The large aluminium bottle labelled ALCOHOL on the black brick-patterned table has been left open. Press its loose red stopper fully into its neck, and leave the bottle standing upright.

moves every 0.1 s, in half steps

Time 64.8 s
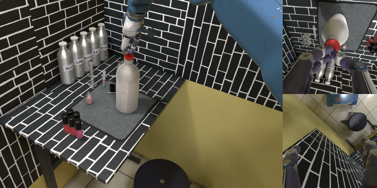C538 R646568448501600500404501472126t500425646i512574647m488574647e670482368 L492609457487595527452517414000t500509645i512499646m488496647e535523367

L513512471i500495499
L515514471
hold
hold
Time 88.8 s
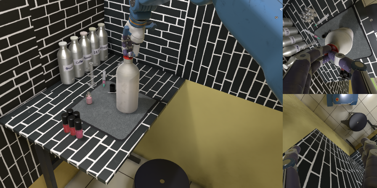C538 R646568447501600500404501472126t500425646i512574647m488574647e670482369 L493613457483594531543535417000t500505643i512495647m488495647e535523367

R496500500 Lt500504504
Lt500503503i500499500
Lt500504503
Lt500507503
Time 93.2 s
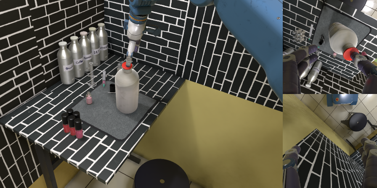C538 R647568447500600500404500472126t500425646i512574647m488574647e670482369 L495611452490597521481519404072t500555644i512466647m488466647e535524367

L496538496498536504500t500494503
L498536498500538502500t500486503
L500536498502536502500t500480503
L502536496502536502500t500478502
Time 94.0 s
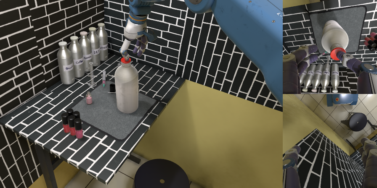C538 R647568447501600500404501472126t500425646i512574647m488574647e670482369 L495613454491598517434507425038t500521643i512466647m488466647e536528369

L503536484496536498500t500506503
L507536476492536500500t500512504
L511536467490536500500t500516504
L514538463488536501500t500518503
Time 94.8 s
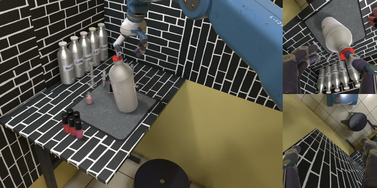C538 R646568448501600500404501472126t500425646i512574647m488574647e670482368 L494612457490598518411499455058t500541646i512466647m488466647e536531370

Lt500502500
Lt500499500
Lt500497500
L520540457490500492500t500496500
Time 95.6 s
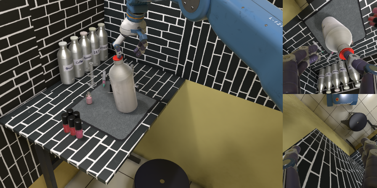C538 R646568447501600500404501472126t500425646i512574647m488574647e670482368 L494612457491598518411500455056t500538646i512466647m488466647e536532370

L522542455t500495500
Lt500495500
Lt500495500
L524542457t500495500
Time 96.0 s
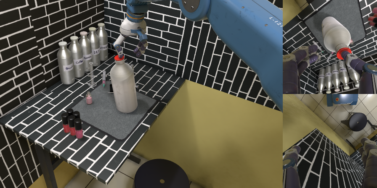C538 R646568448501600500404501472126t500425646i512574647m488574647e670482368 L494612457491598518411500455050t500533645i512466647m488466647e536532370

L524540455
L524540455t500501501
L524540455t500503501
L526540457t500504501
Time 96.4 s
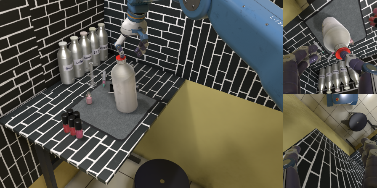C538 R646568448501600500404501472126t500425646i512574647m488574647e670482369 L495612457491598518411500455048t500531645i512466647m488466647e536532370

L528542457t500505501
L530542459t500505501
L530542459t500505501
L530542459t500505501
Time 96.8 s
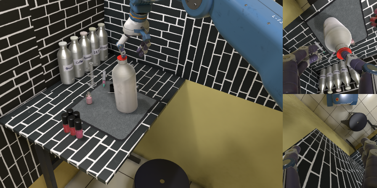C538 R646568448501600500404501472126t500425646i512574647m488574647e670482368 L497612458491598518411500455051t500534646i512466647m488466647e537531371

L530540459t500505500
L530540459492500494500
L530540459t500504500
L530540459
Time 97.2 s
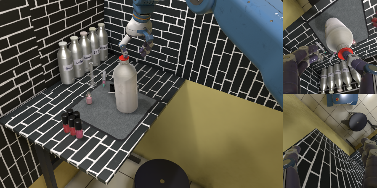C538 R646568448501600500404501472126t500425646i512574647m488574647e670482368 L499612458491598518411500455053t500536645i512466647m488466647e538529370

L528538461
L528538463
L526538463t500502501
L526538463
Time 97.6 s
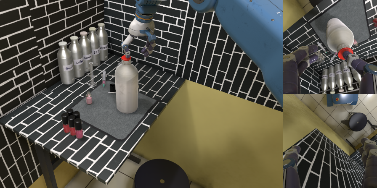C538 R646568448501600500404501472126t500425646i512574647m488574647e670482368 L501612459491598518411500455054t500536645i512466647m488466647e539528371

L526536461
L524536461t500501501
L522536461
L520536461t500501500
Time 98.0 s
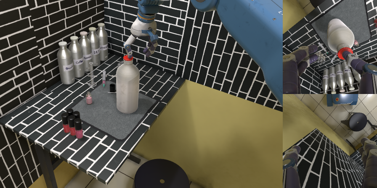C538 R646568448501600500404501472126t500425646i512574647m488574647e670482368 L503612459491598518411500455053t500536646i512466647m488466647e540528371

L520536461
hold
hold
hold
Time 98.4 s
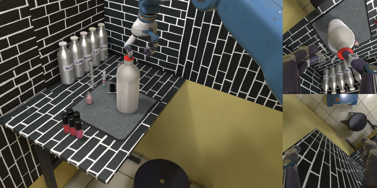C538 R646568448501600500404501472126t500425646i512574647m488574647e670482368 L504613459491598518411500455053t500536645i512466647m488466647e540528371

L514530459492500496500t500501500
L514526459
L514522461
L514518463t500500501
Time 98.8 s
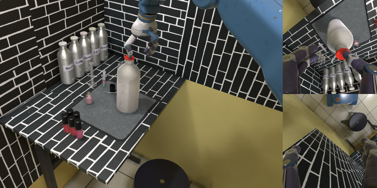C538 R646569448501600500404501472126t500425646i512574647m488574647e670482368 L503612459491598518411500455054t500537645i512466647m488466647e540526371

L516516463t500499500
L516516463
L516520463
hold
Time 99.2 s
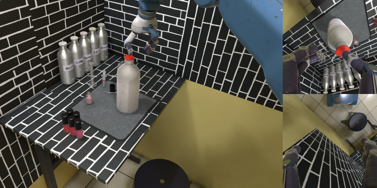C538 R646568448501600500404501472126t500425646i512574647m488574647e670482368 L503610459491598519411500455053t500536646i512466647m488466647e540525370

hold
L512530459
L506530458
L498530456490500494500
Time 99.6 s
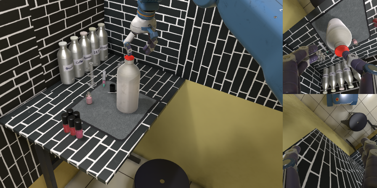C538 R646569448501600500404501472126t500425646i512574647m488574647e670482368 L502610458491598519411500455053t500536645i512466647m488466647e540526370

L494530454
L492532454
L494534454
L496534454488500497500
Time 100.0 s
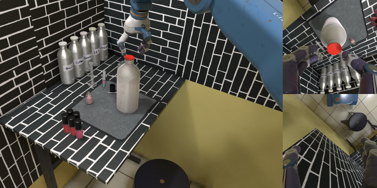C538 R646569448501600500404501472126t500425646i512574647m488574647e670482368 L497610458492598518411501455053t500536645i512466647m488466647e537528370

L502534454
L510538455
L516544453490500494500
L518546453
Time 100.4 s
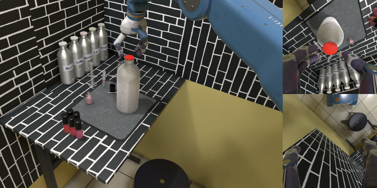C538 R646569448501600500404501472126t500425646i512574647m488574647e670482368 L494611457492598517411500455053t500536645i512466647m488466647e536532370

L520546453
L522548453
L522548453
L524546453
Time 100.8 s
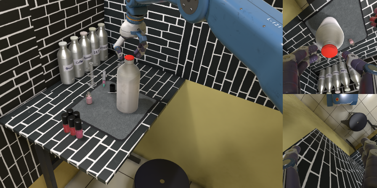C538 R646569448501600500404501472126t500425646i512574647m488574647e670482368 L494614457492598517411500455053t500536645i512466647m488466647e535533371

L524544453
hold
hold
hold
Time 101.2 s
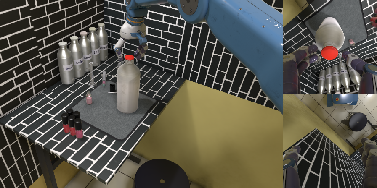C538 R646569448501600500404501472126t500425646i512574647m488574647e670482368 L494615457492598517411500455053t500536645i512466647m488466647e535534371

hold
hold
L524530453
hold
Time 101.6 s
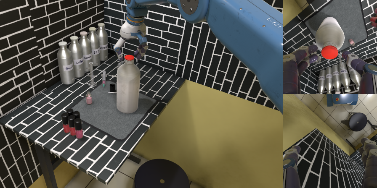C538 R646569448501600500404501472126t500425646i512574647m488574647e670482368 L494615457492598518411500455053t500536645i512466647m488466647e535533371

hold
hold
hold
L522538453t500488500i500511500m500512500
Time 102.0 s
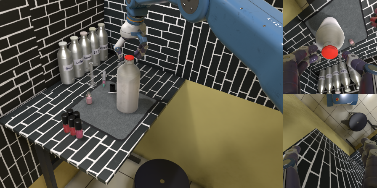C538 R646569448501600500404501472126t500425646i512574647m488574647e670482368 L494615457492598518411500455053t500536645i512466647m488466647e536533371

L522540453t500497500i500503500m500502500
Lt500496500i500504500m500504500
Lt500495500i500505500m500505500
Lt500495500m500505500
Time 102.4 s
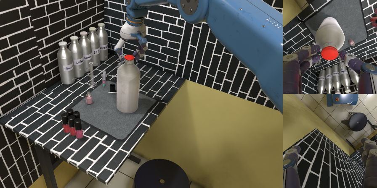C538 R646569448501600500404501472126t500425646i512574647m488574647e670482368 L494616457492598517411500455041t500530646i512471647m488471647e535534371

Lt500495500m500505500
L524534453t500497499i500502499
Lt500495499i500504499m500504499
Lm500503499
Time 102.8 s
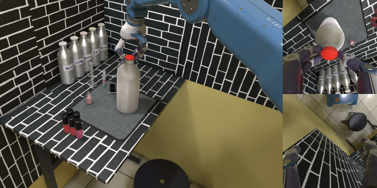C538 R646569448501600500404501472126t500425646i512574647m488574647e670482368 L494616457492598518411500455032t500525645i512475646m488476647e535533371

Lm500503499
Lt500496499i500504499
hold
hold
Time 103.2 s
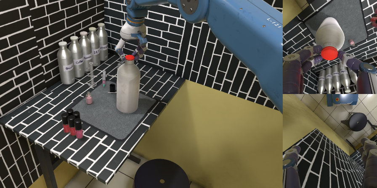C538 R646569448501600500404501472126t500425646i512574647m488574647e670482368 L494616457492598517411500455031t500525645i512476646m488476646e535533371

L522532453
L522528455
hold
L524528455
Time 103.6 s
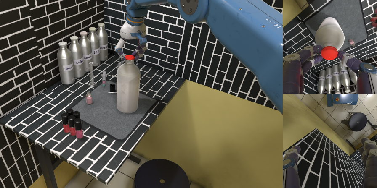C538 R646569448501600500404501472126t500425646i512574647m488574647e670482368 L494615457492598517411500455031t500525645i512476646m488476646e536534371

L522524453
L522524453
hold
hold
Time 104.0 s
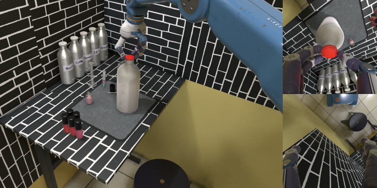C538 R646569448501600500404501472126t500425646i512574647m488574647e670482368 L494614457492598518411500455030t500524645i512476646m488478646e535533371

Lm500502500
hold
Li500504499
Lt500496499i500505499
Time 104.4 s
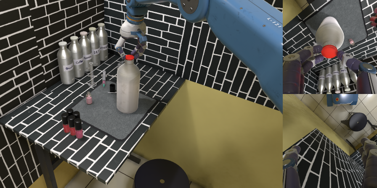C538 R646569448501600500404501472126t500425646i512574647m488574647e670482368 L494614457492598518411500455029t500524645i512476646m488479646e536533371

Lt500498500i500502500
L524532453t500501500i500499500m500499500
Lt500503500i500498500m500497500
Lt500505500i500496500m500495500
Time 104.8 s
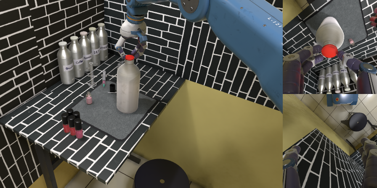C538 R646569448501600500404501472126t500425646i512574647m488574647e670482368 L494614457492598518411500455032t500525645i512475647m488478646e536533371

Lt500510500i500490500m500488500
L522534453t500521500i500479500m500477500
Lt500527500i500474500m500472500
Lm500478500
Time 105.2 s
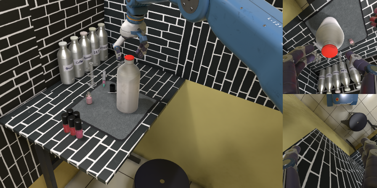C538 R646569448501600500404501472126t500425646i512574647m488574647e670482368 L494614457492598518411500455076t500548646i512454647m488454647e536533371

hold
Lm500495500
hold
hold
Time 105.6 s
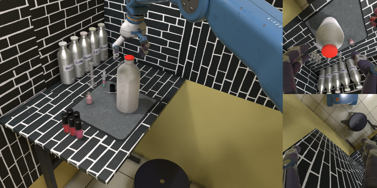C538 R646569448501600500404501472126t500425646i512574647m488574647e670482368 L494614457492598517411500455092t500555645i512447647m488446647e536533371

hold
hold
L524532453
L524530453
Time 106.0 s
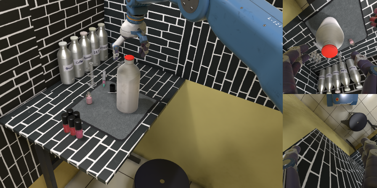C538 R646569448501600500404501472126t500425646i512574647m488574647e670482368 L494614457492598518411500455092t500555645i512446647m488446647e536533370

L522526453
L522526453
L522526455
L524530453492500496500
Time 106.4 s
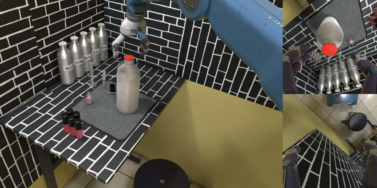C538 R646569448501600500404501472126t500425646i512574647m488574647e670482368 L494612457491598518411500455092t500555645i512446647m488446647e536532370

L524530453494500498500
L522526453498500500500
L520520453500500500500
L520516455502498502500
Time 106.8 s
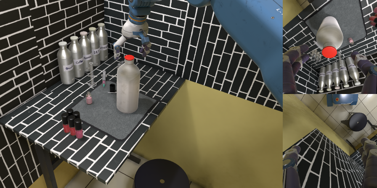C538 R646569448501600500404501472126t500425646i512574647m488574647e670482369 L495612455489597522411500455092t500555645i512446647m488446647e536524367

L518510459506498504500
L516504463508500504500
L514504463508500504500
L514506461508500506500
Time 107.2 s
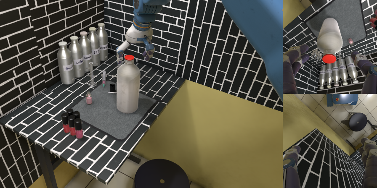C538 R646569448501600500404501472126t500425646i512574647m488574647e670482369 L498613449487595528411501455092t500555645i512446647m488446647e535515362

L514506461508498506500
L512504463510498506500
L512506463510500506500
L512508463508500506500
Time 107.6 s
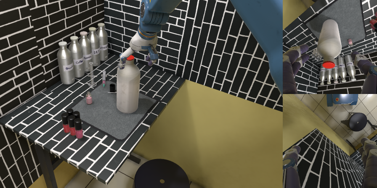C538 R646569448501600500404501472126t500425646i512574647m488574647e670482369 L501615443483592535411501455092t500555645i512446647m488446647e535508357

L512508463508498506500
L510508465508498506500
L511508467506500506500
L511508467504500504500
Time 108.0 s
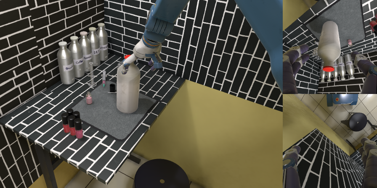C538 R646569448501600500404501472126t500425646i512574647m488574647e670482369 L504617438481590540410501455092t500555645i512446647m488446647e534505354

L509506472
L507504476502500502500
L505502480
L503502482
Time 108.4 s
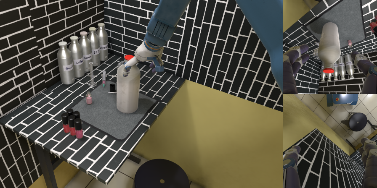C538 R646569448501600500404501472126t500425646i512574647m488574647e670482369 L505617437481589541410501456092t500555645i512446647m488446647e533504353

hold
hold
hold
hold
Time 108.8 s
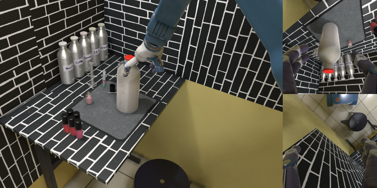C538 R646569448501600500404501472126t500425646i512574647m488574647e670482368 L505617436481589541410501456092t500555645i512446647m488446647e533504353

L501500486500498502500
L499500486
hold
hold
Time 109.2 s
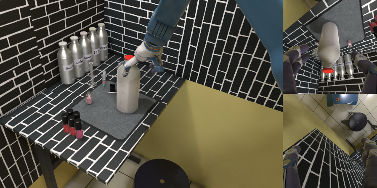C538 R646569448501600500404501472126t500425646i512574647m488574647e670482368 L504617437480589541411501455092t500555645i512446647m488446647e533504353

hold
hold
hold
hold
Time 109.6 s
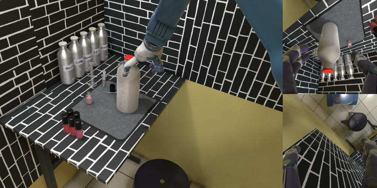C538 R646569448501600500404501472126t500425646i512574647m488574647e670482368 L504617437480589541411501455092t500555645i512446647m488446647e533504353

hold
hold
hold
hold
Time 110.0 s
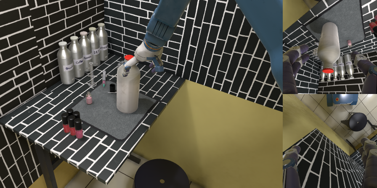C538 R646569448501600500404501472126t500425646i512574647m488574647e670482368 L504617437480589541411501455092t500555645i512446647m488446647e533504353

hold
hold
hold
hold
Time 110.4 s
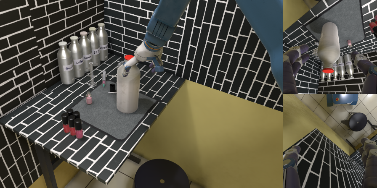C538 R646569448501600500404501472126t500425646i512574647m488574647e670482368 L504617437480589541411501455092t500555645i512446647m488446647e533504353

done
